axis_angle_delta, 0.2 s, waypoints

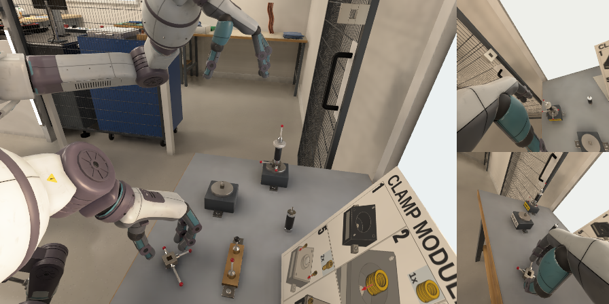R 567 -235 52, 0 0 -100, 96 29 0, 42, tips 22 27 153, 29 89 155, 6 90 154. L 774 14 335, 0 0 -100, -100 0 0, 119, tips 21 14 152, 30 -130 154, 6 -130 154. Base. Camera 592 -615 496, 22 83 -52, 97 -24 3

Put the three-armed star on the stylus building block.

right position: 0.2 0.0 -0.8; gripper: 4.3; thumb: 0.0 0.0 0.0; index: 0.0 0.0 0.0; middle: 0.0 0.0 0.0
